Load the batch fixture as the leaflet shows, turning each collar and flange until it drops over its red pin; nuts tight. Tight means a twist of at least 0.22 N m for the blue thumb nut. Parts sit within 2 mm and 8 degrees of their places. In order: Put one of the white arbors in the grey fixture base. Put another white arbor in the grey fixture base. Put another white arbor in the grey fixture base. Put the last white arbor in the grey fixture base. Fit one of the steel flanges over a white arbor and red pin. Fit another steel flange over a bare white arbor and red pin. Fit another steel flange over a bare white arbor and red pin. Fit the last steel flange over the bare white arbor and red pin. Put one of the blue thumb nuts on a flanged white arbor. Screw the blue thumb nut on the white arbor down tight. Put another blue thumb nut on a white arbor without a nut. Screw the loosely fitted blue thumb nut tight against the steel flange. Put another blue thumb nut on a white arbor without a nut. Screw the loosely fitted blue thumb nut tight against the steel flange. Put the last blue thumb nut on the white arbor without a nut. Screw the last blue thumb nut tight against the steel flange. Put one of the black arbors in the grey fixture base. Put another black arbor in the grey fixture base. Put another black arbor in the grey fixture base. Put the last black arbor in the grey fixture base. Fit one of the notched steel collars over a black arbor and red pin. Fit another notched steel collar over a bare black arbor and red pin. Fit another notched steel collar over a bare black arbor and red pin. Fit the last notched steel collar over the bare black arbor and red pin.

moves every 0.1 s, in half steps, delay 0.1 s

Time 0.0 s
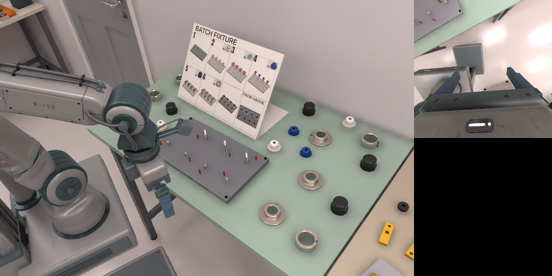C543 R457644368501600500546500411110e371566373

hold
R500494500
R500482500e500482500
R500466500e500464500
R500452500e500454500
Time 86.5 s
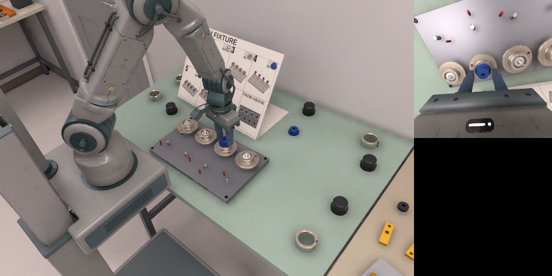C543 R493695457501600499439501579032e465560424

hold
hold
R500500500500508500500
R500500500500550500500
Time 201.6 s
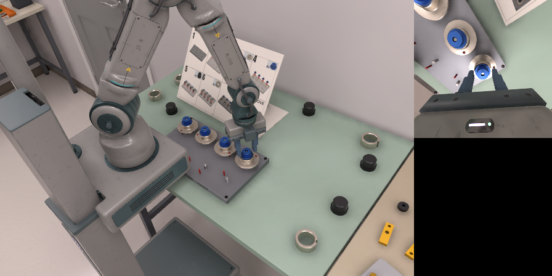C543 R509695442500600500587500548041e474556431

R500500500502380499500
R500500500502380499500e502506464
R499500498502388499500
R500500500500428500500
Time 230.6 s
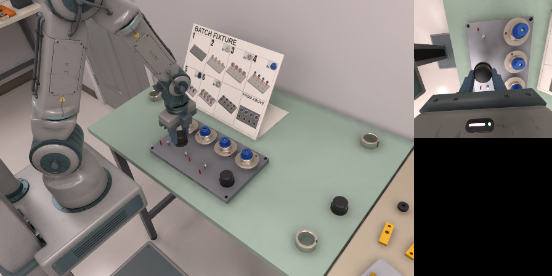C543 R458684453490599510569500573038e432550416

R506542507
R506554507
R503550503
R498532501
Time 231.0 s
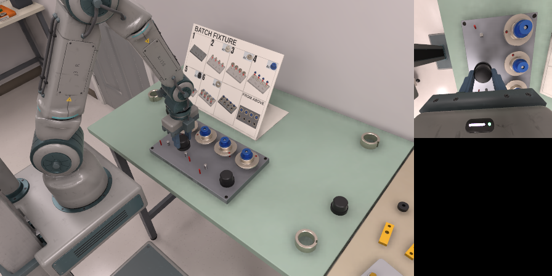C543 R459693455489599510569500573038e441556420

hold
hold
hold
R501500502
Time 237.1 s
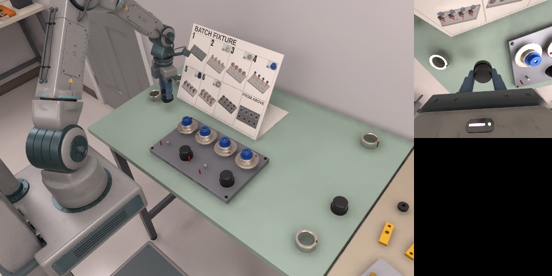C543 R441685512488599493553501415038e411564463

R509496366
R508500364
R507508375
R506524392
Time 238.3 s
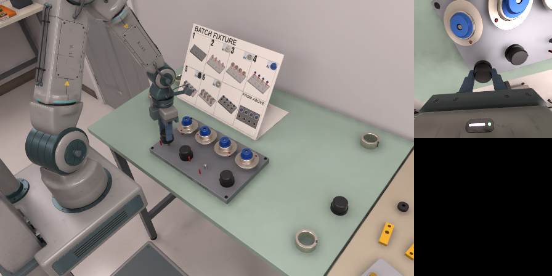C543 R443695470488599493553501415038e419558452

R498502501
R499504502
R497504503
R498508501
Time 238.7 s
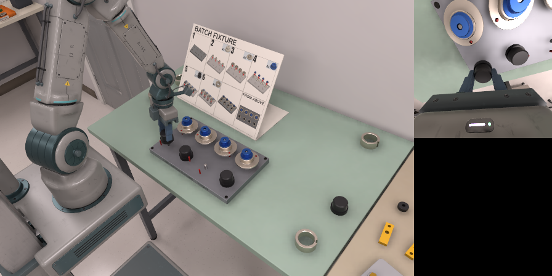C543 R443696471487599493553500415038e419558452

R498514501
R500520500
R500522500
R500520500
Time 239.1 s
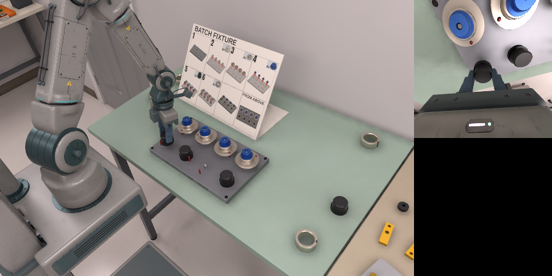C543 R442699471487599493552500415038e422561455

R500520500
R500514500
hold
R500504500
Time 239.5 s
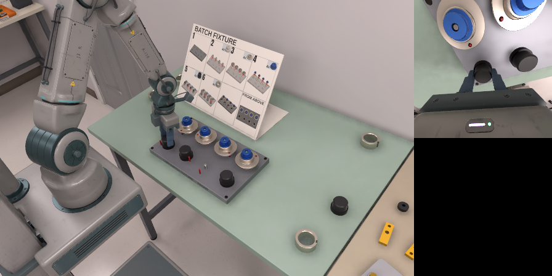C543 R442702471487599493553501415038e423562456

hold
hold
R500504500500500500514
hold
hold
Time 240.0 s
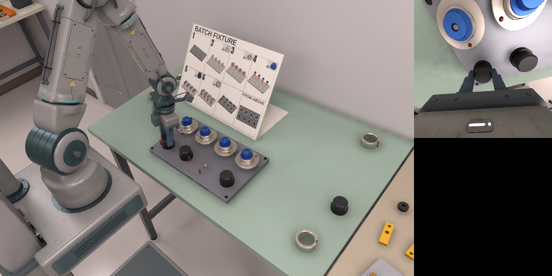C543 R442703471487599493553501415052e424563456

hold
R500484500
R500458500e467472480
R510438493
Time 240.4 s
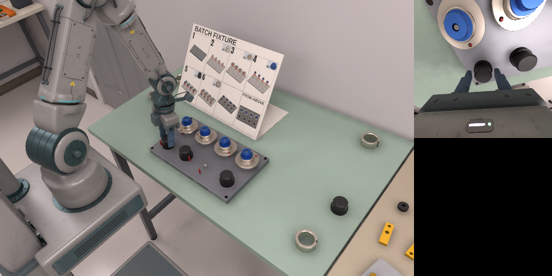C543 R443699471487599493553501415052e421560455

R527430484501500498500
R557446469
R590472451501500498500
R612494440
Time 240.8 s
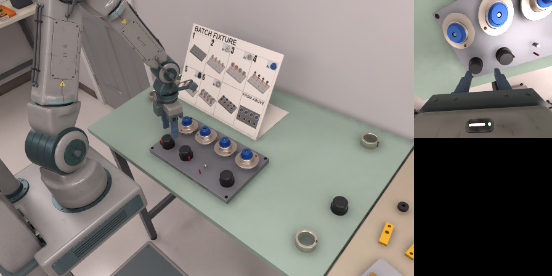C543 R453688464489599494553501415052e420555446

R618502434501500498500
R618504434
R618502434503500495500
R620502433
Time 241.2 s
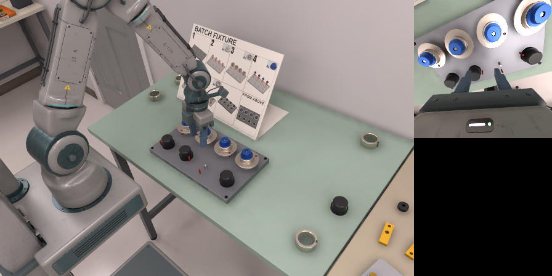C543 R481688448491600495552501415052e434558441

R620502433503500495500
R620502433
R618502434501500496500
R618502434503500495503
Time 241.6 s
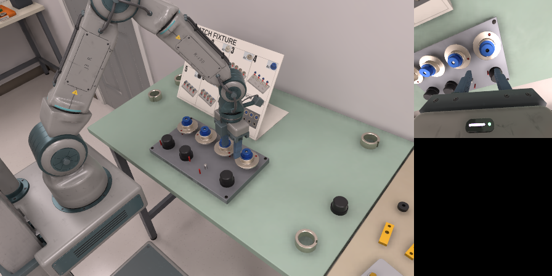C543 R503689435493600496553500415052e448565435

R620502433e565544473
R620502433503500495500
R621502435
R620502433503502495500
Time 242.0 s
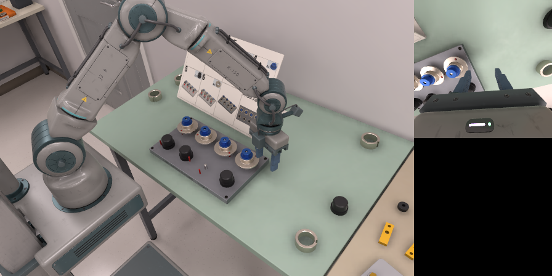C543 R531689419495600498553501415055e462575428

R620502432
R618502434503500495500
R619502436503500495500
R613508438503500495500
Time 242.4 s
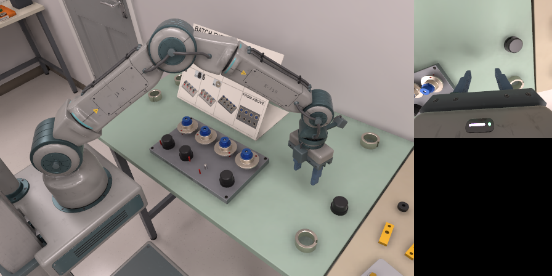C543 R553689406498600499552501415055e476592417

R600522443
R574538460501500496500
R540552480
R515546494
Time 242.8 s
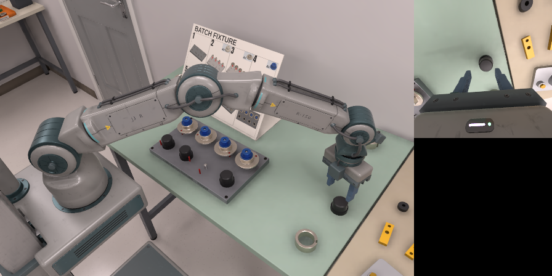C543 R568698396499600500553500415055e485612408

R502524501
R501506502
hold
hold
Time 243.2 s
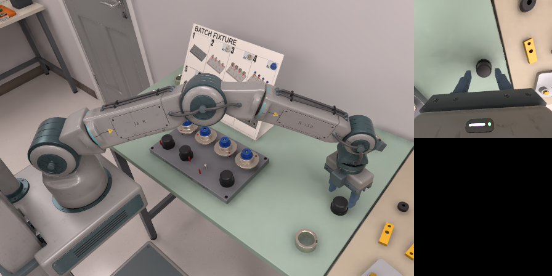C543 R568700396500600500553500415055e485614408

R499512496
R496524495
R496532495
R498530499
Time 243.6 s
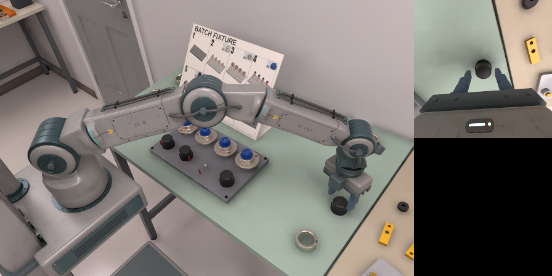C543 R568704395500600500553500415055e486616407

R498524501
R500514500500500500460
R500506500500500500460
R500502500500500500462
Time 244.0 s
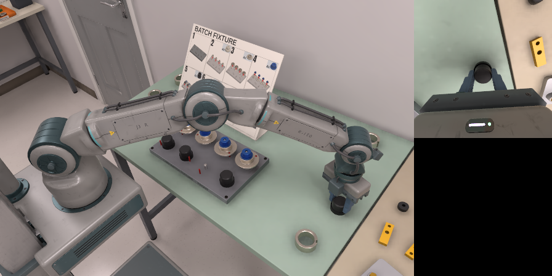C543 R568707395500600500553500415038e486618407

hold
R500498500
R500476500
R498448501
R492416502
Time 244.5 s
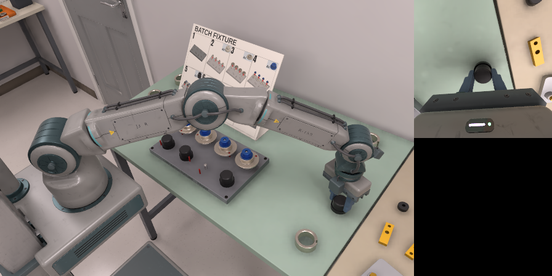C543 R568702395500600500553500415038e485615407

R483400507
R454414522e463400532
R421446538
R398474549
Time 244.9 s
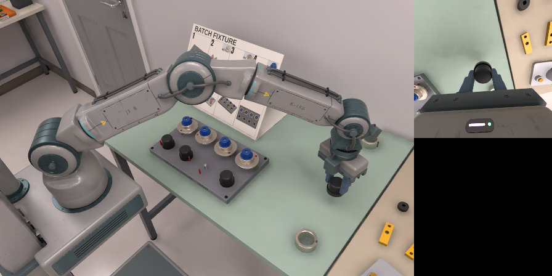C543 R556685401501600500552500415038e478594413

R388490552
R382498553
R380498554
R380498554
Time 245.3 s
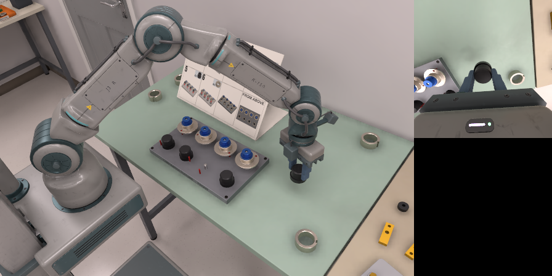C543 R532684413501600500553500415038e464575421

R382498553
R384500553
R384498553
R382498553
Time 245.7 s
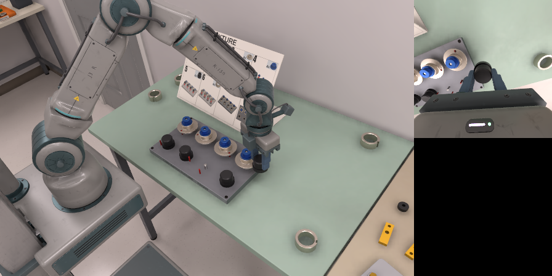C543 R508684425501600500552500415038e449563426

R382498553e430460525
R384500553
R388502552
R400516544
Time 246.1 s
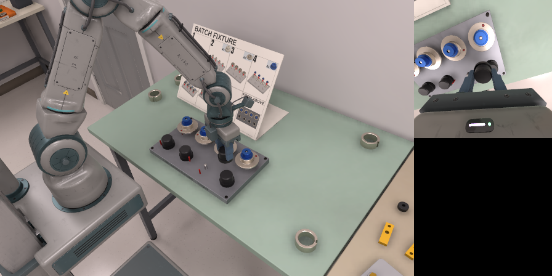C543 R484685436500600500552500415038e435555431

R420532534
R454546520
R480548510
R494532502
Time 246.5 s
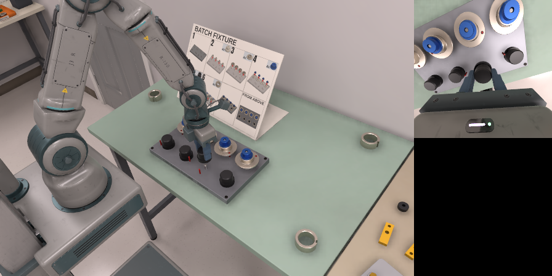C543 R475694440500600500552500415038e435556434

R500512500
hold
hold
hold
hold
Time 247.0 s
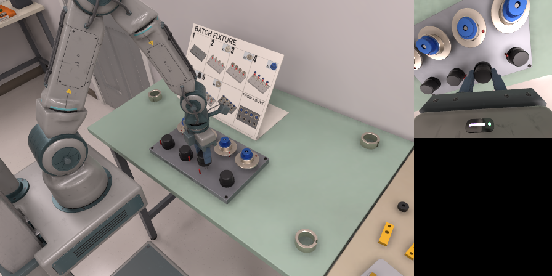C543 R475695440500600501552501415038e437557435

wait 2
R502502499
R501504498
R501506496
R499506496
R499512496
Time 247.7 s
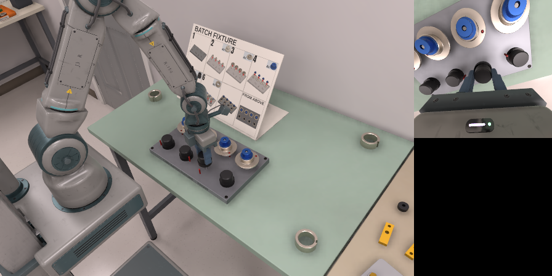C543 R476696440500600501552501415038e438558434

R499518498
R500522500
R500520500
R500518500
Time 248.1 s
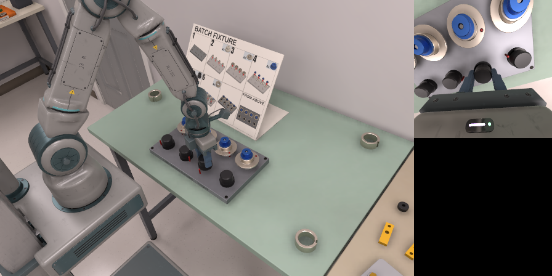C543 R476700440500600501552500415038e442560435

R500518500
R500512500
hold
hold
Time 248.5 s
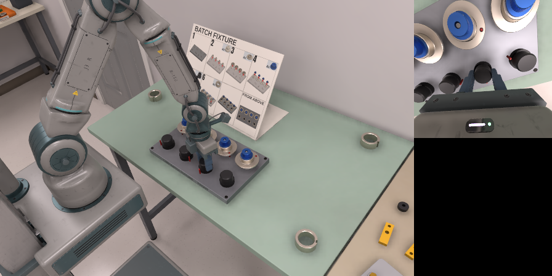C543 R476702439500600501552500415038e444562435

R498502501498500501514
hold
R500502500
hold
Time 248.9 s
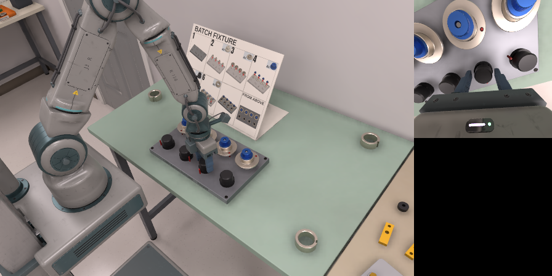C543 R475703440500600500552500415052e443562436

R500486500
R500462500
R507442494500502500500
R517432480
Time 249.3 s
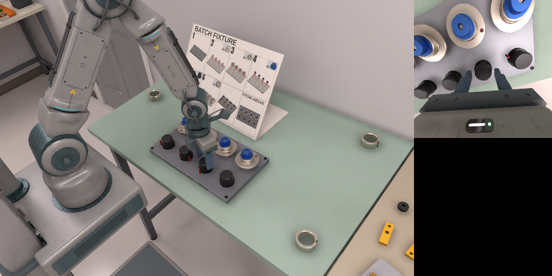C543 R476694439500600500552500415052e438558435

R540446459500504500504
R565472437500508500500
R583492419501510502505
R591500411500510500500
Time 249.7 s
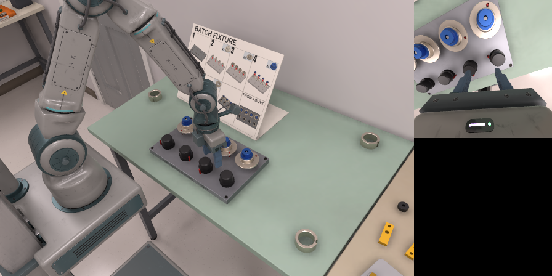C543 R490688424499600500547501412059e439556428

R590502409500510500500
R588502409500510500500
R591502411500510500505
R591502411499510498500
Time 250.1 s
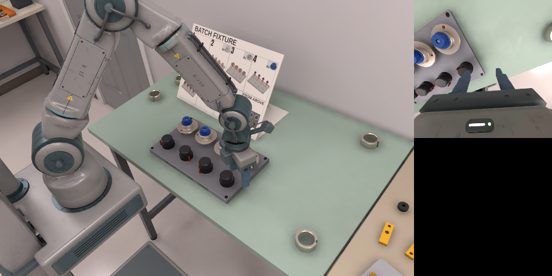C543 R509689405499600500541501409064e451563419

R590502409499512498503e555542467
R590502409499512498500e554548465
R590502409500510500503e555552461
R590502409500510500500
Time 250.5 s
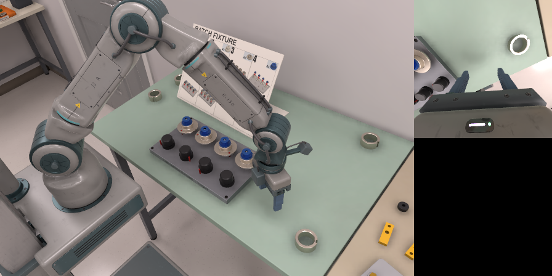C543 R525689388499600500534501406070e463573411

R583510415499510498500
R571526429499508498500
R550540450499506498500
R526550474
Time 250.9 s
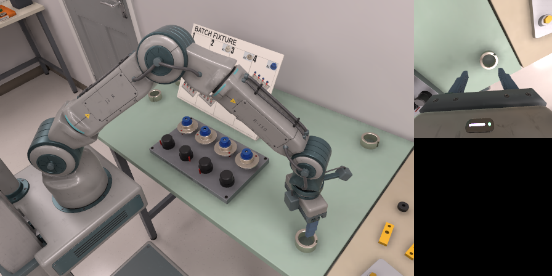C543 R539694372499600500529500404070e473586403

R508542491499500498503
R501522502
R501504502
hold
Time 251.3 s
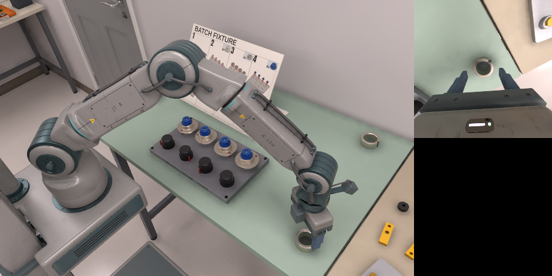C543 R540699371500600500529500404073e475589401

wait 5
R499500498
hold
hold
R498500501
hold
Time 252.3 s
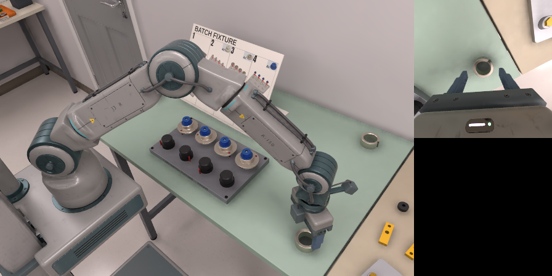C543 R540699371500600500529500404073e475589401

R500502500
R500516500
R498530499
R498538499
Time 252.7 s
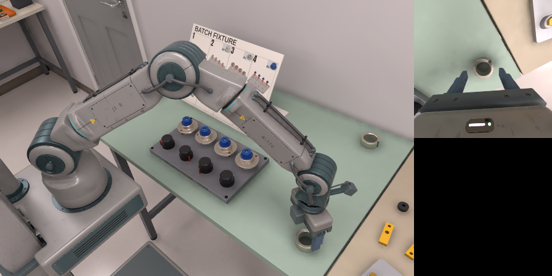C543 R540702371500600500529500404073e476591401

R500536500
R500528500
R501514502500500500460
R500504500500500500460
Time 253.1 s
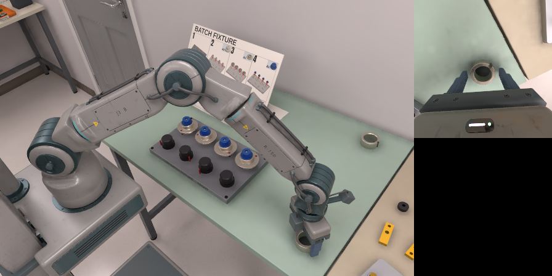C543 R540708371500600500529500404071e478594400

R500502500500500500460
R500500500500500500490
R500496500500500500490
R500476500500500500490
R499448502500502500500
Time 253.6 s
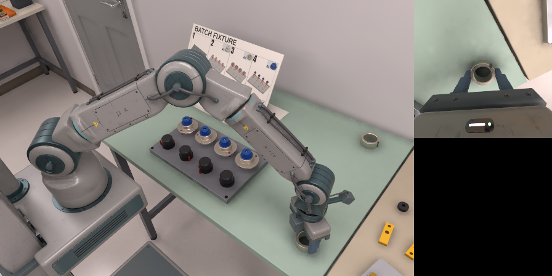C543 R540708371499600500529500404055e478593400

R493414506500506500500
R486396515500512500500
R463412536500530500500
R439446562500548500500e452436562
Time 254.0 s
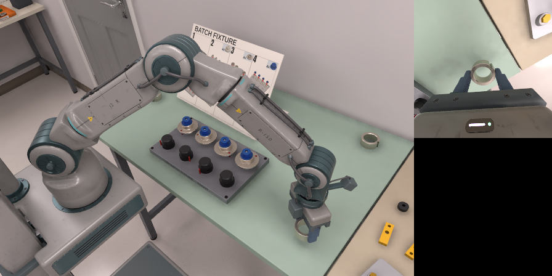C543 R538690373500600500522500402055e470581405

R422476581499562502500
R414490590499570502500
R409496594501574502500
R408498592500574500500
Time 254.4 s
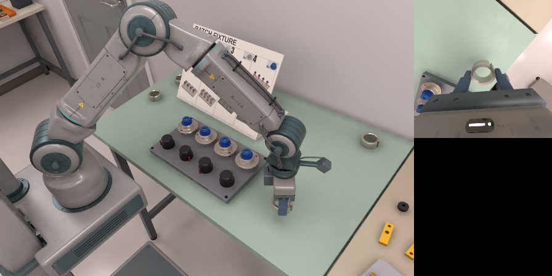C543 R522686390500600500476500403055e459569421

R408498592499574502500
R409498594499574502500
R409498594501574502500
R408498592500574500500
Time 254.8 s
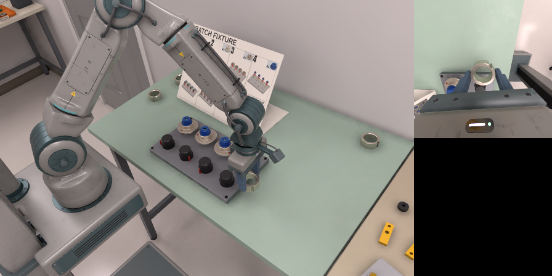C543 R503686410500600500429500430055e445563435

R410498591498576501500e422484567
R412498591499574502500e419488565
R417504585499568502500
R426510574500560500500
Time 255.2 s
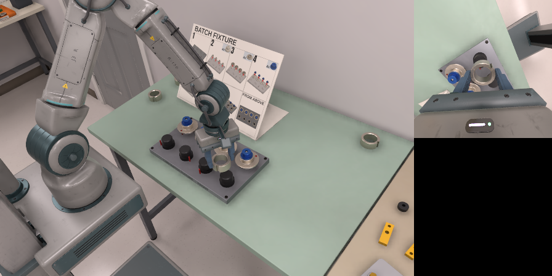C543 R483686432500600500402500482055e429560448

R450526550500542500500
R474536526500522500500
R492528509501508502500
hold
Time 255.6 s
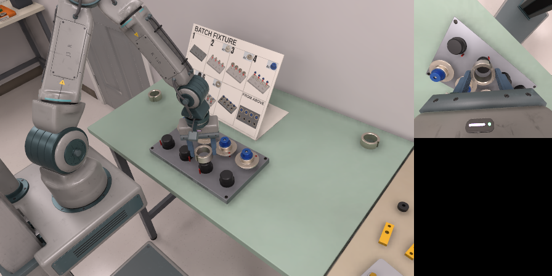C543 R476692440500600500400500502055e426562454

hold
R500498500
hold
R502504499
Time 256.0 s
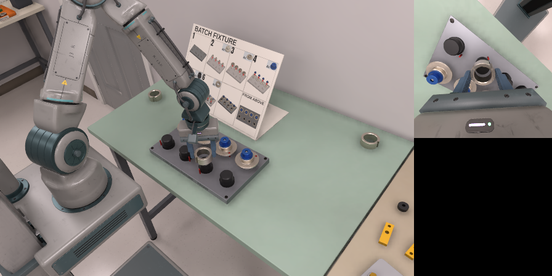C543 R476692440499600500400499502055e426562454

R500510500
R500514500
R500518500
R500520500
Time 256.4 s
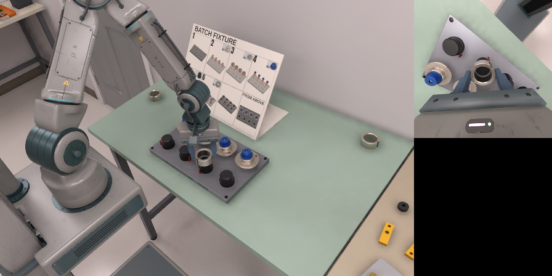C543 R476695440499600500400499502055e429564455

R500520500
R500518500
R500516500
R500512500
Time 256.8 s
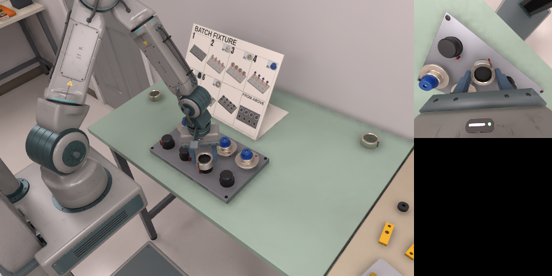C543 R476699440499600500400499502055e432566455

R500508500
R500504500
hold
hold
